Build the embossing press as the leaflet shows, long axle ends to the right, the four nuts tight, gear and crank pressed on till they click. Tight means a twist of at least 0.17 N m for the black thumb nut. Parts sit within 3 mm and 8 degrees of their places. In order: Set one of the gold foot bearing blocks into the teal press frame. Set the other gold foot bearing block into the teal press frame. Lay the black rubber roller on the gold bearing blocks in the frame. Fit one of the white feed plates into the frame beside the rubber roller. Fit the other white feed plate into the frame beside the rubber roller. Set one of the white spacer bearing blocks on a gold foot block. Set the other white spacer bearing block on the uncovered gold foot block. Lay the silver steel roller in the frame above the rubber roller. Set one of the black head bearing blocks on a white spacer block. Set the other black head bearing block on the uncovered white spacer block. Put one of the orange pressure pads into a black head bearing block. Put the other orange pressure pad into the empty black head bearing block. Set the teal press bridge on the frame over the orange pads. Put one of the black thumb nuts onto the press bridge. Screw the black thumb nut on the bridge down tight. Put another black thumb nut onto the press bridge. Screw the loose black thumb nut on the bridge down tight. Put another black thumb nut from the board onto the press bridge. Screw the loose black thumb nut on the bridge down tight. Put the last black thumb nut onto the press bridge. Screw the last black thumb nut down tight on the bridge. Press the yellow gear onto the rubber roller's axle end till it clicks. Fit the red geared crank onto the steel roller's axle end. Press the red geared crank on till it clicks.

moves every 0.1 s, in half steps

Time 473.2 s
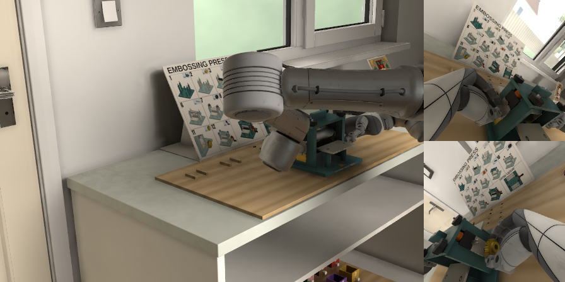C517 R586619630435526429432520570029t515529634i526574635m507573635r489546560e724598656 L549615596567536565569500428005t517460634i526439636m507439635r489457571e515548478

R502498499498500501500t499506499i500499500r500500501
R498496497497498502500t499506499
R498496497t499506499
R500498496t499505499m499497499r500499501
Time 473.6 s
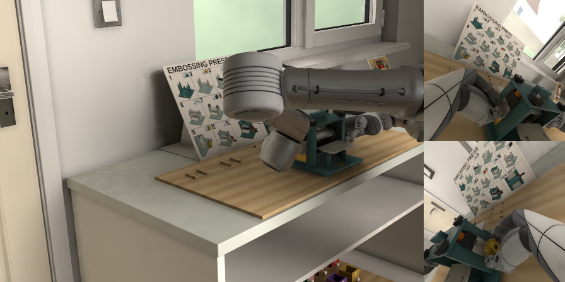C517 R585618630436525428431521569029t515528634i526575635m507572635r489546561e723599657 L549615596567536565569500428005t517460634i526439636m507439635r489457571e515548478

R499498494t500506498
R498498492t500506498
R496496493t500508498i500497499m500496499 Li502491502
R495496491t499508499i500496499m500494499r500501500
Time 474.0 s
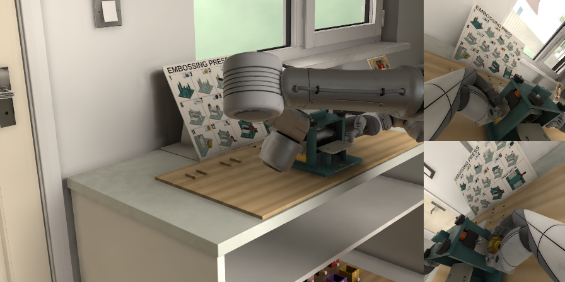C517 R584618629436525428431521569022t516534633i526573635m506570634r489545562e723599656 L549615596567536565569500428005t517460634i526438635m507439635r489457571e515548478

R497498495t500509498i499496499r500501499
Rt499494502i500501501m501504501r500499504
Rr500496508
Rr500497508
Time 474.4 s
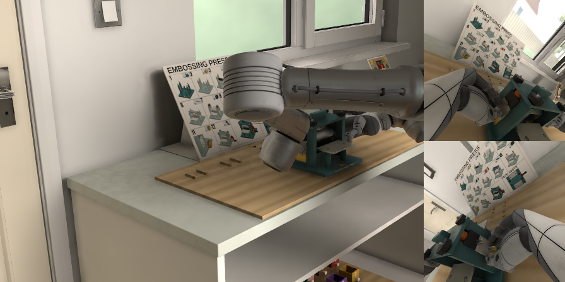C517 R584618628435525428431521569024t515531634i525571635m507572635r489543567e722600656 L550615596567536565569500428005t517460634i525438635m507439635r489457571e515548478

R502498499i501503501r500499506 Li503492502
R504490500t500499500
R508478502i501503501
R513472506504506500500i501502501
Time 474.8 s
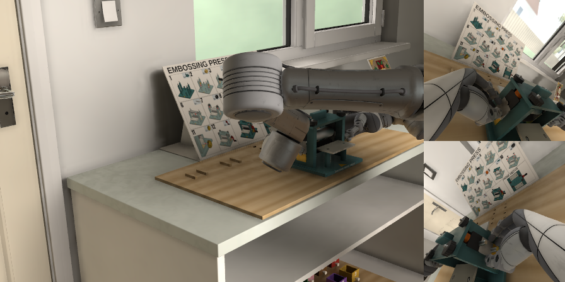C517 R584615629435525428431521570028t515529634i526573636m507573635r489543571e722598657 L549615596567536565569500428005t517460634i526438635m507439635r489457571e515548478

R518474510509512499500t500499500i500501500
R521482513515518498500t499496500i500503500m500504501
R525488515520524498500t499492500i499506500m500507501
R526496513521526497500i500506500m500507500 Li502493503
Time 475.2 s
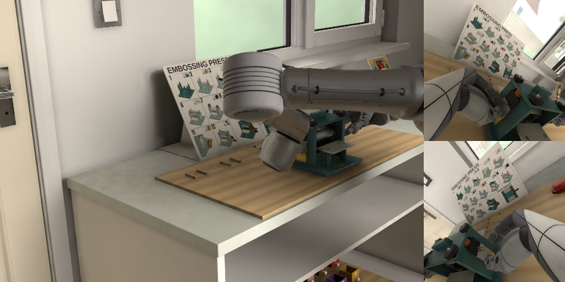C517 R588612632427533440441514580035t514526634i526577636m507576636r489543571e727601654 L549615596567536565569500428005t517460634i526438635m507439635r489457571e515548478

R525504511521528497500
R521516508521528497500
R518526503520528495500
R514530501518524494500
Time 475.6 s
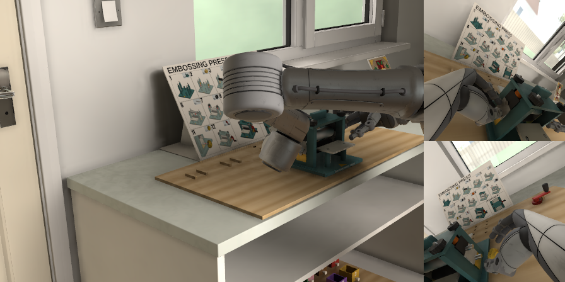C517 R592616635418545465461501592043t514521634i526580636m507580635r489543571e728612648 L549615596567536565569500428005t517460634i526439636m507439635r489457571e515548478

R512530500514520496500e488542475
R506520499508512498500e491524484 Li502492501
hold
hold
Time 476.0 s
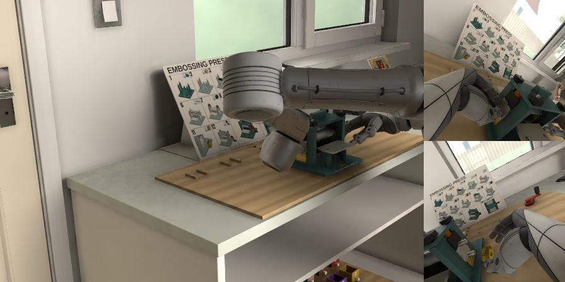C517 R593620635416548474468497595043t514521634i526580636m507580635r489543571e726617644 L549615596567536565569500428005t517460634i526439635m507439635r489457571e515548478

Li502493502
hold
R497506499
R488514500501498502500
R486516499
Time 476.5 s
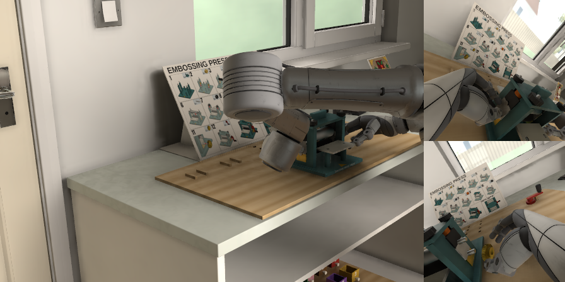C517 R591622635416548473467496594043t514521634i526580636m507580635r489543571e725619643 L549615596567536565569500428005t517460634i526438635m507439635r489457571e515548478

R489512497
R490510499
R490508499
R492506498
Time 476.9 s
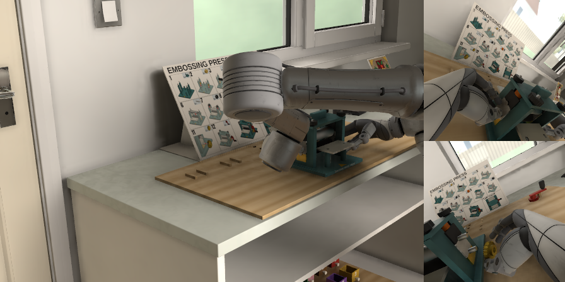C517 R588624634416548473467496594043t514521634i526580636m507580635r489543571e722622642 L549615596567536565569500428005t517460634i526438635m507439635r489457571e515548478

R495504499 Li502494503
R497500499
hold
hold
